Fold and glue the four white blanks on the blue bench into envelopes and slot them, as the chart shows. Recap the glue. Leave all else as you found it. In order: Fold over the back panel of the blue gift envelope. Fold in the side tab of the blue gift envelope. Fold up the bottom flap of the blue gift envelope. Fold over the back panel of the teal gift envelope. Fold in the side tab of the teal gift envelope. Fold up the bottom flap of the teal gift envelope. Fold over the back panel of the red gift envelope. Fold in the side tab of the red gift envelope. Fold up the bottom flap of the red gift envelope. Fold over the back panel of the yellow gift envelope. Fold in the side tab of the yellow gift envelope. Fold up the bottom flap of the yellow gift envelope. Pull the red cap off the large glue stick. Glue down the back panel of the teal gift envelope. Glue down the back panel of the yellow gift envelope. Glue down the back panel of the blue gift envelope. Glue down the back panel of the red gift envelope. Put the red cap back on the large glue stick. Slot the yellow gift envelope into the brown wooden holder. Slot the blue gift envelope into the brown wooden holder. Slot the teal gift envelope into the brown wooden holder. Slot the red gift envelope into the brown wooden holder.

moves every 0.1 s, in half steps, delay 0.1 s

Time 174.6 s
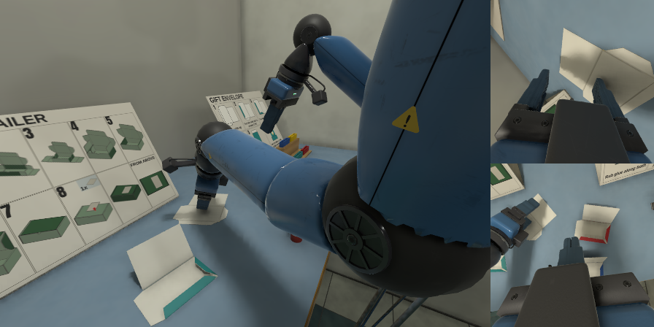C520 R513532398463589526558500581000e598523360 L471572387474577558493558419074e527522284

L501500492
L501492492
L501490496
hold
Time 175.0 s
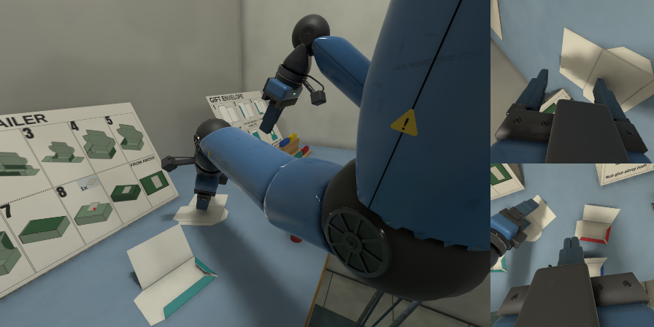C520 R512531397463589526558500581000e598523360 L471571386475578557494557418077e527523284

hold
hold
hold
hold
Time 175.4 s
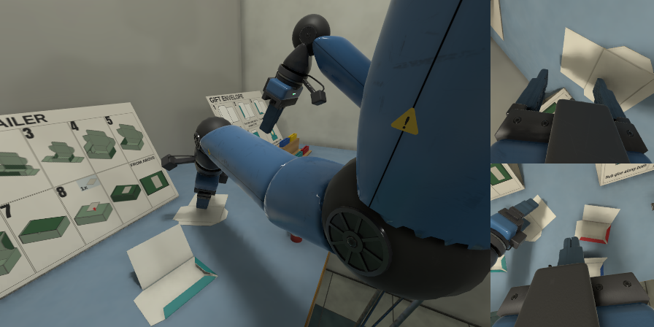C520 R513531398463589526558500581000e598523360 L472571386475578557494557418077e527522284

L500498512500500500503
L500498522496500499500
L500504520475500501500
L502512513453500503500
